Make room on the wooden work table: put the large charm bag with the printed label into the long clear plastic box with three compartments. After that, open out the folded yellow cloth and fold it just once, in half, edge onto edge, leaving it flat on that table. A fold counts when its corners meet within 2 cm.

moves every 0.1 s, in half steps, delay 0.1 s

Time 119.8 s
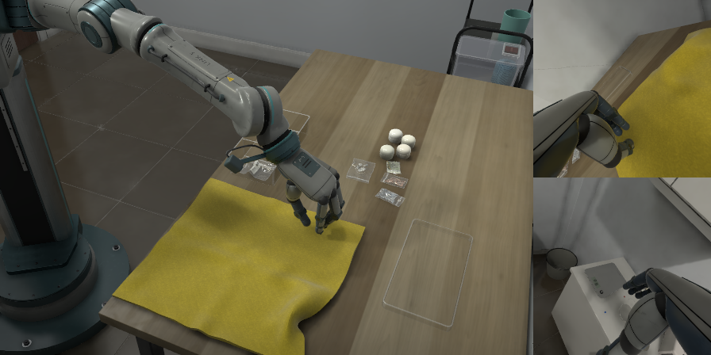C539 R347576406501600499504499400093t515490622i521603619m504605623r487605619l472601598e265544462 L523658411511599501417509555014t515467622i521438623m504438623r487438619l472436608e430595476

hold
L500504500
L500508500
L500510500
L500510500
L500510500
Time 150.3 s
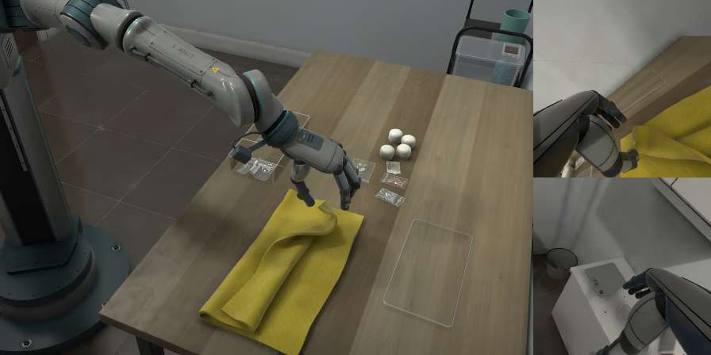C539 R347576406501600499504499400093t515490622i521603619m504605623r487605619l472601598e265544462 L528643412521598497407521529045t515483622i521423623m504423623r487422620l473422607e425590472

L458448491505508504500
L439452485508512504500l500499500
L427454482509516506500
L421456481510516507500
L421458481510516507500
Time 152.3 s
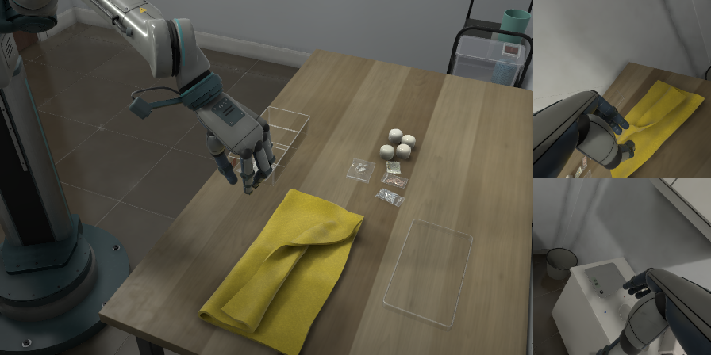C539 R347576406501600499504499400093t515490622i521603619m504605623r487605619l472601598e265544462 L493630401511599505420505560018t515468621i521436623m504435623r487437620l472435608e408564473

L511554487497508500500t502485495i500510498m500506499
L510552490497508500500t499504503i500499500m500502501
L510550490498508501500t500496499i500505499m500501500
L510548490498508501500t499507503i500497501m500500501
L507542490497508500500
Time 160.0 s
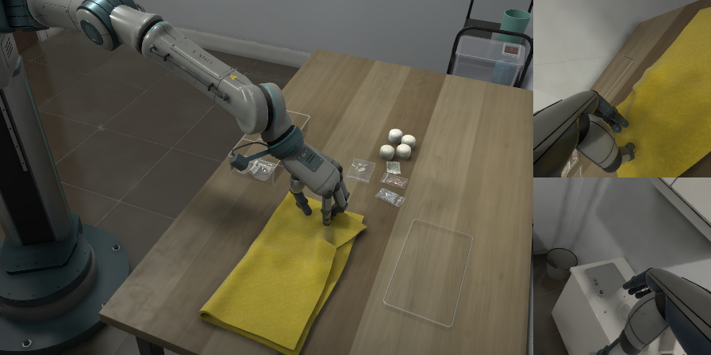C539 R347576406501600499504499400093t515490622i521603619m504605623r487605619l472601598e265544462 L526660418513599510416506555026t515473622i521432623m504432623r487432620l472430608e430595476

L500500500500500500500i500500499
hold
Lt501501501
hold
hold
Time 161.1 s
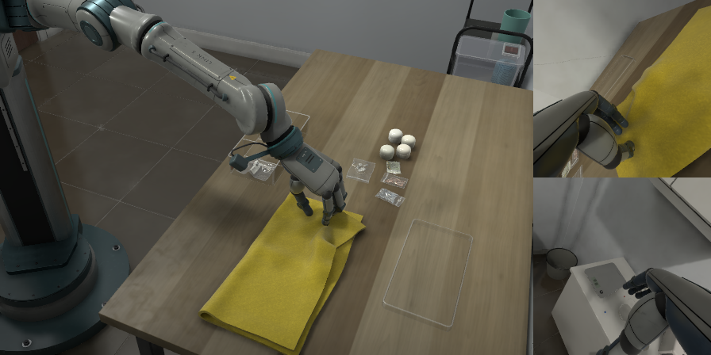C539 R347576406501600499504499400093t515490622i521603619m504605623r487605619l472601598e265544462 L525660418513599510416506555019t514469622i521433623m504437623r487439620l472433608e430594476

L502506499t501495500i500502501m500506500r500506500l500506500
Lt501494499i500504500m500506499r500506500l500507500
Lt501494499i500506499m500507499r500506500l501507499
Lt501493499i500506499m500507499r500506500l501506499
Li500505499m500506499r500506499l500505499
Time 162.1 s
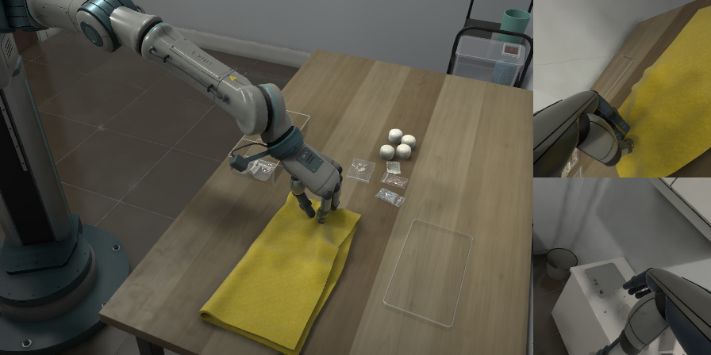C539 R347576406501600499504499400093t515490622i521603619m504605623r487605619l472601598e265544462 L526660418513599510417506555004t515466622i521442621m504451624r487452619l472446607e430595476

Li500498501l500504499
L501508502i500498501
Lt501492498i500497501m501503498r501498500l500498501
Lt503476490i500506498m501508496r501499500l500498501
Lt505463481i499515495m501512494l500499500
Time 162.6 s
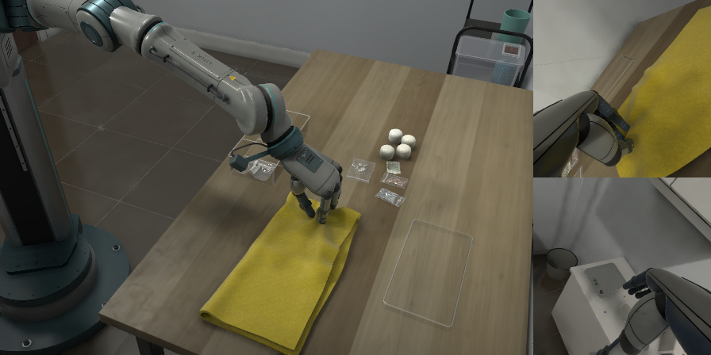C539 R346575406501600499504499400093t515490622i521603619m504605623r487605619l472601598e265544462 L525660418513599510417506555003t515464622i521441622m504451624r488450619l472448607e430595476

L500506500t506460475i499519493m501514492
Lt506463477
Lt506464476
Lr500501500l500501500
Lt506464476
L500502500
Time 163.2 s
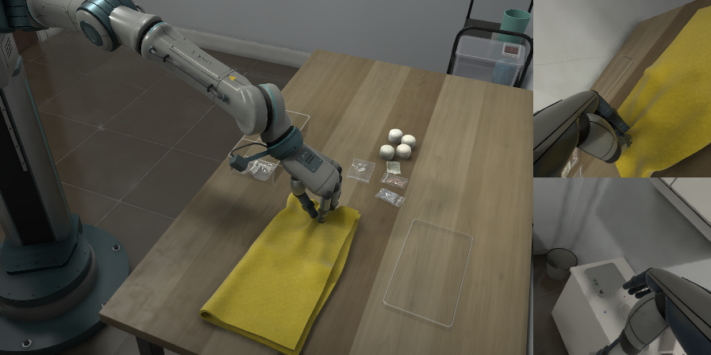C539 R347576406501600499504499400093t515490622i521603619m504605623r487605619l472601598e265544462 L525660418513599510417506555000t515459621i519443621m505450624r488451619l472449606e430594476

L501498502500496500500i500517493
L498492504500490503500
L498484507500484503500
L495476506498482501500
L495476506500484500500
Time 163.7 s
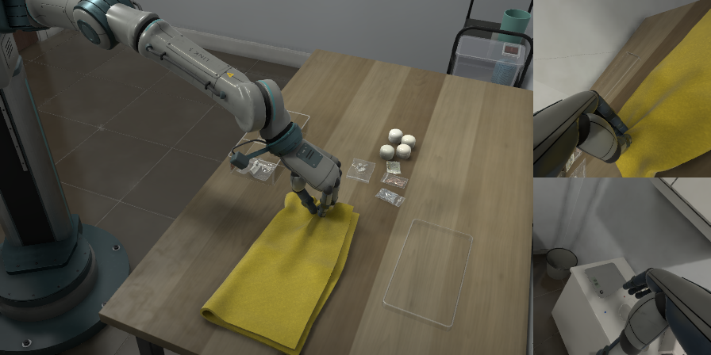C539 R347576406501600499504499400093t515490622i521603619m504605623r487605619l472601598e265544462 L525657419511599510411505546000t515459621i516442621m505450624r488451619l472450606e428592475

L496478505500486500500
L498490504500490500500
hold
L500500500
hold
hold
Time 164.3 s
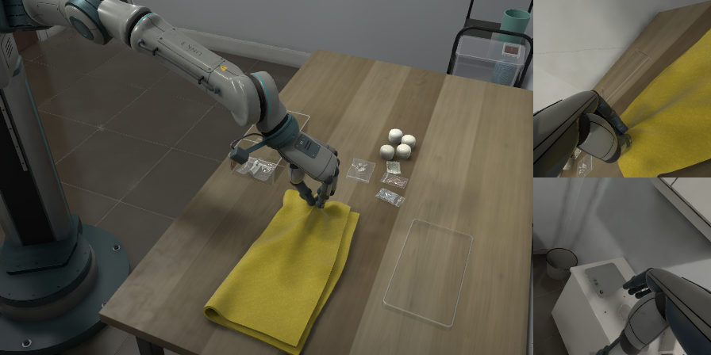C539 R347576406501600499504499400093t515490622i521603619m504605623r487605619l472601598e265544462 L524654420510599511408505539000t515459621i517442621m505450624r488451619l472450606e427590474

L500504500
L498512501
L498518501
L498520501i503518494
L498518501
L498514501
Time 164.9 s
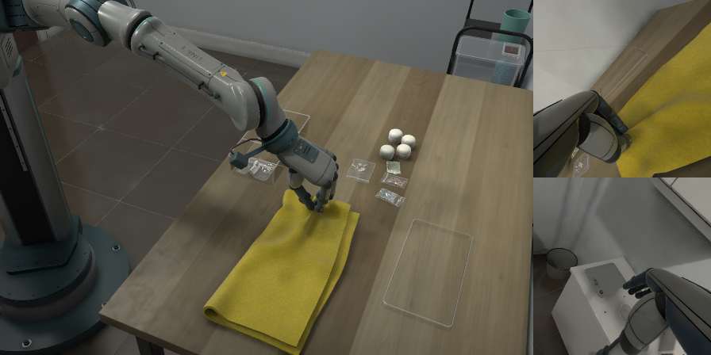C539 R347576406501600499504499400093t515490622i521603619m504605623r487605619l472601598e265544462 L524658421510599511408505539000t515459621i517442621m505450624r488451619l472450606e427591473

L498510501t506463476i502519493r500501500
hold
hold
hold
Lt506466478i503518493m501514492r499499501
Lt503481490i503509497m500499499r499492501l498493502
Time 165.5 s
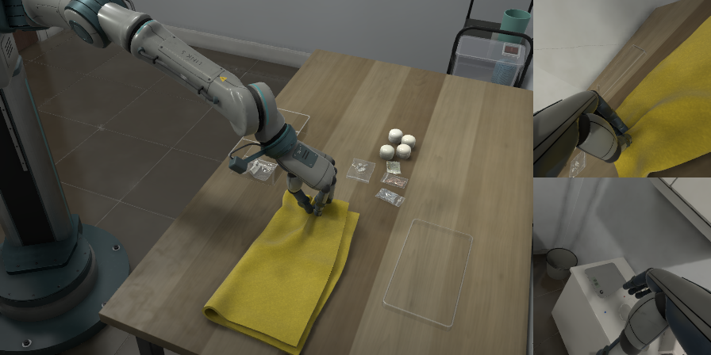C539 R347576406501600499504499400093t515490622i521603619m504605623r487605619l472601598e265544462 L524659421510599511408505540000t516459621i518442621m504450624r488452619l472450606e427591473

Lt500505499i502494501m500489499r499484501l499483502
Lt499518501i502487501m500480499r499477501l500481502
Lt498521501i501487501m500483499r501486500
Lt499517502m500488499r501493499l501493500
Li501497500r501497499l501495500
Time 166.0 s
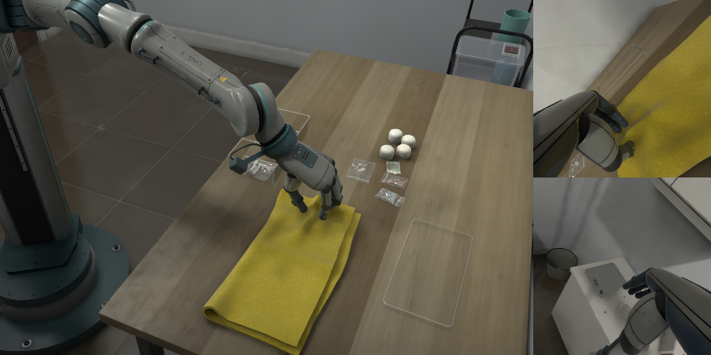C539 R347576406501600499504499400093t515490622i521603619m504605623r487605619l472601598e265544462 L524659421510599511408505539031t515475621i521429623m504430623r487431620l472430608e427591473

Lm500499500
L500494500
L500482500
L500466500t500500501
L497450500t500498500
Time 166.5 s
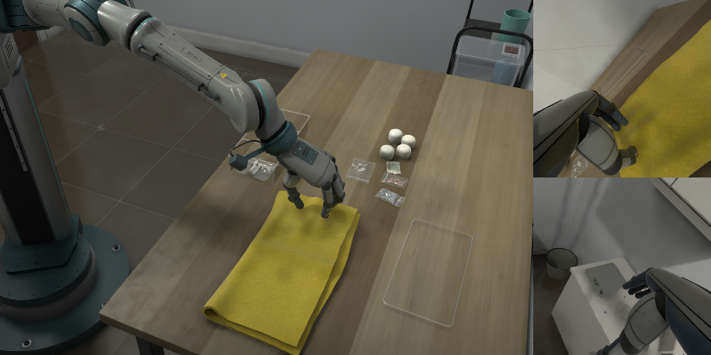C539 R347576406501600499504499400093t515490622i521603619m504605623r487605619l472601598e265544462 L524656421510599511408505539034t515478622i521429623m504429623r488429620l472427608e426589473

L490442497498502501500
L480440493498504501500
L468440487500506500500
L453442480500506500500
L443442477500508500500
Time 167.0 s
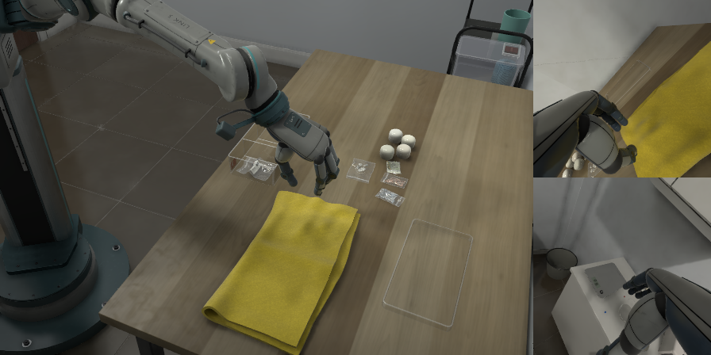C539 R347576406500600499504499400093t515490622i521603619m504605623r487605619l472601598e265544462 L517640418510599509410505543033t515476622i521429623m504429623r488429620l472427608e420576474

L441442477500508500500
L441442477500508503500
L442442476500508503500
L445446476501508502500
L453454480500508500500
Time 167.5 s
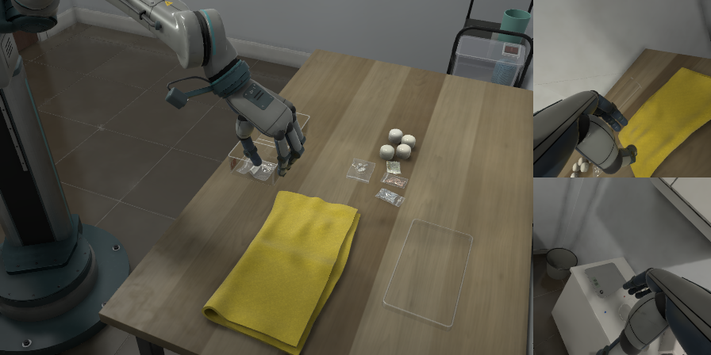C539 R347576406500600499504499400093t515490622i521603619m504605623r487605619l472601598e265544462 L501624411511599508413505550033t515476622i521429623m504429623r488429620l472427608e409562475

L468468487
L485484493
hold
hold
hold
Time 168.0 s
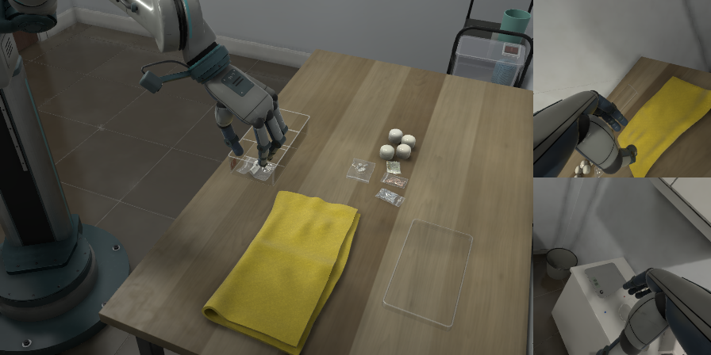C539 R347576406501600499504499400093t515490622i521603619m504605623r487605619l472601598e265544462 L496620409511599508414505552033t515476622i521429623m504429623r488429620l472427608e406559476

hold
hold
L500500500
hold
hold
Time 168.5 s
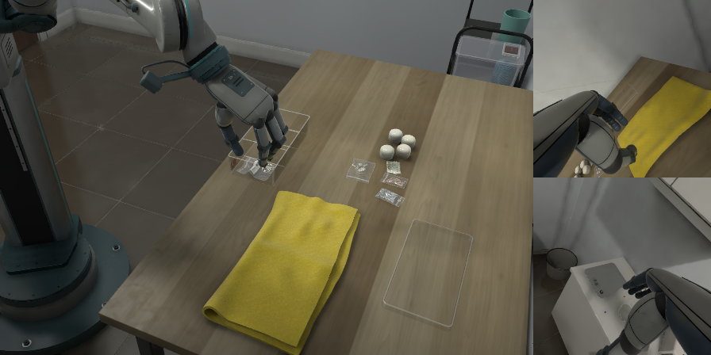C539 R347576406501600499504499400093t515490622i521603619m504605623r487605619l472601598e265544462 L496620409511599508414505552033t515476622i521429623m504429623r488429620l472427608e406559476

hold
hold
hold
hold
hold
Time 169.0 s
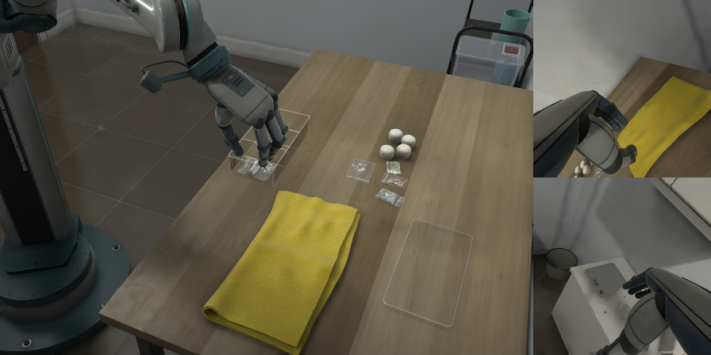C539 R347576406501600499504499400093t515490622i521603619m504605623r487605619l472601598e265544462 L496620409511599508414505552033t515476622i521429623m504429623r488429620l472427608e406559476

done
